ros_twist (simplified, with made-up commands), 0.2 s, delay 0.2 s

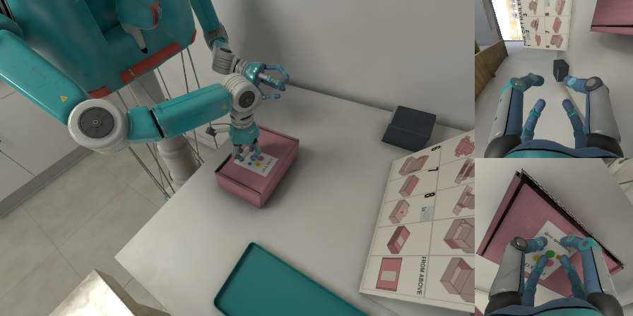R 432 -6 96, 0 0 -100, 6 100 0, 31, tips 0 -22 123, 22 0 123, 0 22 123, -22 0 123. L 421 219 191, 96 14 -26, -8 -73 -68, 44, tips 0 29 123, 29 0 124, 0 -29 123, -29 0 123. Base. Camera 720 -349 605, -45 47 -76, 80 59 -11

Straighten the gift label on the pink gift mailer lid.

right_twist: {linear: {x: -0.007, y: -0.012, z: 0.001}, angular: {x: 0.00, y: 0.00, z: -0.73}}
right_gripper: {position: 0.031}
right_thumb: {thumb_x: 0.000, thumb_y: 0.000, thumb_z: 0.000}
right_index: {index_x: -0.006, index_y: 0.000, index_z: 0.000}
right_middle: {middle_x: 0.000, middle_y: -0.006, middle_z: -0.002}
right_ring: {ring_x: 0.000, ring_y: 0.000, ring_z: 0.000}
left_twist: {linear: {x: 0.000, y: 0.000, z: 0.000}, angular: {x: 0.00, y: 0.00, z: 0.00}}
left_gripper: {position: 0.045}
left_thumb: {thumb_x: 0.000, thumb_y: 0.000, thumb_z: 0.000}
left_index: {index_x: 0.000, index_y: 0.000, index_z: 0.000}
left_middle: {middle_x: 0.000, middle_y: 0.000, middle_z: 0.000}
left_ring: {ring_x: 0.000, ring_y: 0.000, ring_z: 0.000}
cmd_vel: {linear: {x: 0.000, y: 0.000}, angular: {z: 0.00}}
